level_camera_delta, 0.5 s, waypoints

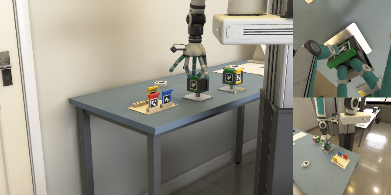R 209 354 1661, -3 100 -1, 72 3 69, 30, tips 0 -23 147, 106 -35 134, 13 19 146, -13 18 146, -106 -35 135. Base. Camera 1292, 0 27 96, 100 2 0

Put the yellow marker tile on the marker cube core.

R469458491501469500501t500500499i506498495m500500500r500500500l494498495 B500500500
